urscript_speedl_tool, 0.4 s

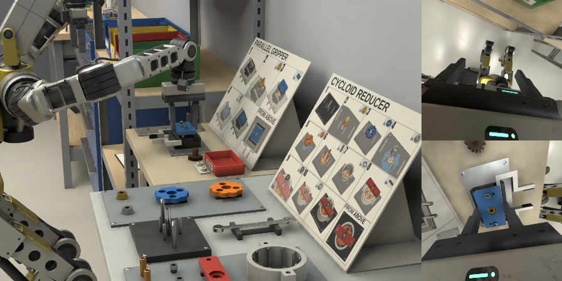R -79 526 1854, 0 100 0, -97 0 -25, 49. L -422 361 2205, 0 100 0, 38 0 -92, 110. Base. Camera 584, 0 29 96, 100 1 0

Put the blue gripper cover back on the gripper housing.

speedl(in_tool([0.000, 0.000, 0.008, 0.00, 0.00, 0.00]), a=5) # right
rq_move(164) # right
speedl(in_tool([0.000, 0.000, 0.000, 0.00, 0.00, 0.00]), a=5) # left
rq_move(0) # left
set_base([0.000, 0.000, 0.000])
